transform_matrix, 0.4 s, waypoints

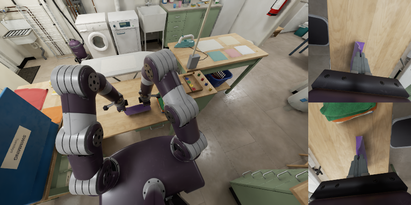R 449 -85 969, 26 0 -97, -97 1 -26, 4. L 451 83 977, 26 0 -96, 96 -1 26, 3. Base. Camera 10 -21 1642, 53 -16 -83, -29 -96 0
right matrix: -0.007 -0.967 0.256 0.449 -1.000 0.007 -0.001 -0.085 -0.001 -0.256 -0.967 0.969; gripper: 0.004
left matrix: 0.006 0.965 0.263 0.451 1.000 -0.007 0.002 0.083 0.004 0.263 -0.965 0.977; gripper: 0.003
base: 0.000 0.000 0.000

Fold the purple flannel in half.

right matrix: -0.008 -0.979 0.203 0.410 -1.000 0.008 -0.001 -0.085 -0.001 -0.203 -0.979 0.942; gripper: 0.001
left matrix: 0.005 0.978 0.207 0.413 1.000 -0.005 -0.003 0.083 -0.002 0.207 -0.978 0.949; gripper: 0.002
